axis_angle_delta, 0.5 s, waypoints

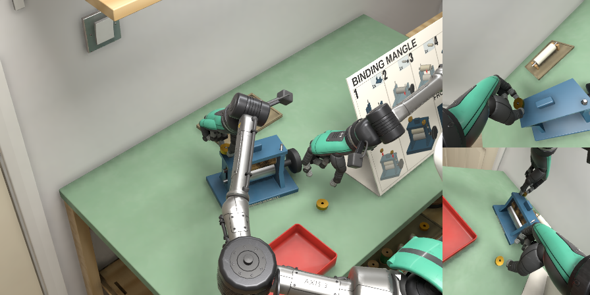R 454 23 923, 0 0 -100, 96 29 0, 26, tips 15 18 125, 16 75 126, 6 44 74, -10 40 66, -21 39 59. L 640 139 956, 0 0 -100, -98 19 0, 11, tips 15 -29 124, 15 -65 125, 7 -45 63, -10 -43 56, -22 -42 50. Base. Camera -108 850 1967, 52 -49 -70, -68 -74 1

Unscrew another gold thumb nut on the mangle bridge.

right position: 0.0 0.0 0.0; thumb: 0.0 0.0 0.0; index: 0.0 0.0 0.0; middle: 0.0 0.0 0.0; ring: 0.0 0.0 -0.1; little: 0.0 0.0 0.0
left position: 0.1 0.0 0.0; rotation: 0.00 0.00 1.00 46.3; gripper: 0.0; thumb: 0.1 -1.2 -0.3; index: 0.2 1.3 -0.4; middle: 0.0 0.0 0.0; ring: 0.0 0.0 0.0; little: 0.0 0.0 0.0
base: 0.0 0.0 0.0
